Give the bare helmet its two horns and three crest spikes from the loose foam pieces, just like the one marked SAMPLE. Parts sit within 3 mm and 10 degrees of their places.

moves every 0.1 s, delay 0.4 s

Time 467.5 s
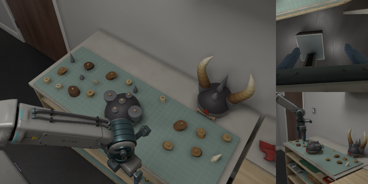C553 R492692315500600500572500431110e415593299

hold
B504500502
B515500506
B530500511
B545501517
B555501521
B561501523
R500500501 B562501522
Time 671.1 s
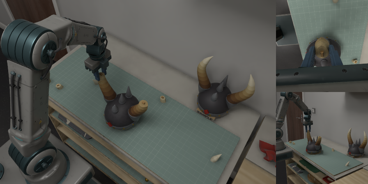C553 R463704423501600500560500580033e441596353

hold
hold
hold
R501500500500500500515
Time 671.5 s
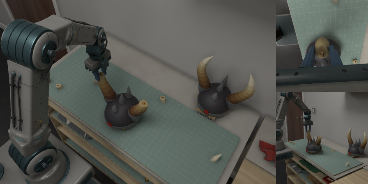C553 R463704423501600500560500580033e441596353

hold
hold
R496495501
R490487504
R478483510500501500500
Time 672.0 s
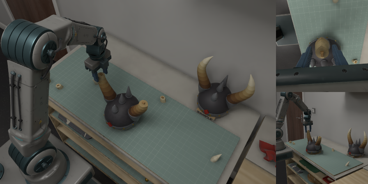C553 R463704423501600500560500580048e441596353

R464485516500503500500
R454491520500506500500
R449498522500508500512
R449506522500509500500
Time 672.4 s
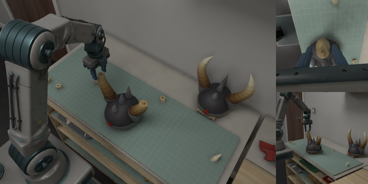C553 R459700424501600500561500579048e438595352

R450513522500509501500
R452520521500510501500
R455526520500510501500
R456529520500509500500
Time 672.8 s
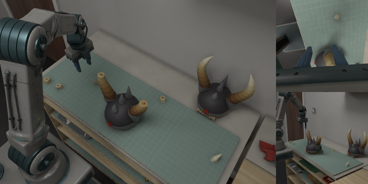C553 R439699433501600500569499573060e434595357

R458532519501509500500
R458533518501510500500
R460534518501510501500
R459535518500509501500
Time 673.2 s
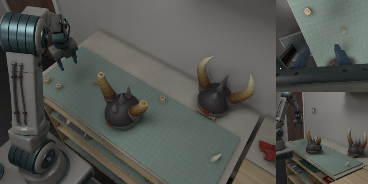C553 R419709442501600499578500562060e431601370

R460535518500509500500
R460535518501509500500
R461535517501510500500
R465535515500510501500
